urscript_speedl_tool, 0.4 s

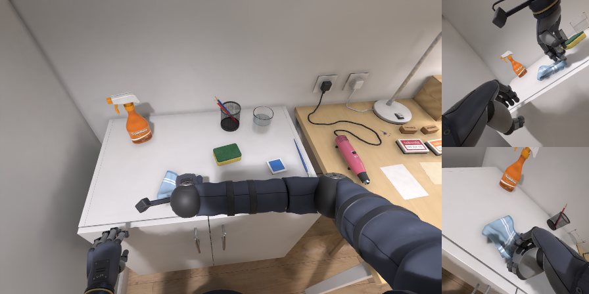R -107 640 316, 0 100 0, -18 0 98, 22, tips 15 28 124, 21 66 125, 4 66 125, -12 66 122, -28 68 109. L -267 648 181, -9 83 55, 14 56 -82, 31, tips 15 -24 124, 21 -70 125, 4 -70 125, -13 -70 121, -28 -72 109. Camera 1444, 0 77 63, 100 0 0

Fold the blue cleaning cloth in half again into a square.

speedl(in_tool([-0.052, 0.014, -0.070, 0.00, 0.00, -0.05]), a=5) # right
rq_move(178) # right
set_thumb([0.000, -0.006, 0.000]) # right
set_index([0.000, 0.007, 0.000]) # right
set_middle([0.000, 0.006, 0.000]) # right
set_ring([0.000, 0.006, 0.000]) # right
set_little([0.000, 0.005, 0.000]) # right
speedl(in_tool([0.000, 0.000, 0.000, 0.00, 0.00, 0.00]), a=5) # left
rq_move(174) # left
set_thumb([0.000, 0.000, 0.000]) # left
set_index([0.000, 0.000, 0.000]) # left
set_middle([0.000, 0.000, 0.000]) # left
set_ring([0.000, 0.000, 0.000]) # left
set_little([0.000, 0.000, 0.000]) # left
